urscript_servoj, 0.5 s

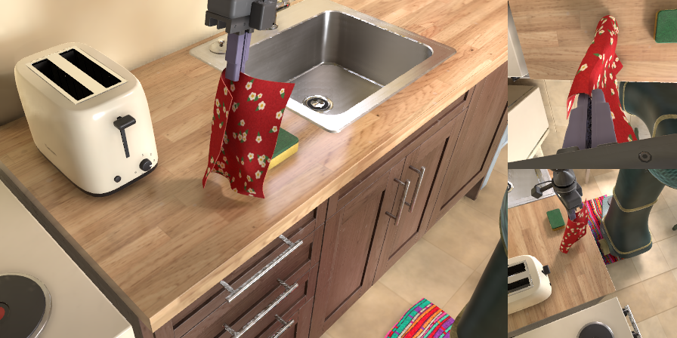R joints 73 38 -15 87 26 59 -17, 186 -529 1178, 22 4 -98, -96 -15 -22, 2. Torso joints 846. Camera 649 -20 1585, -53 -53 -66, -71 70 1
servoj([1.2657, 0.6637, -0.2548, 1.5266, 0.4466, 1.0289, -0.3024])
rq_move(251)
set_torso([0.846])

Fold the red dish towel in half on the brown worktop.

servoj([1.3962, 0.7021, -0.1541, 1.4783, 0.5315, 1.1248, -0.4983])
rq_move(255)
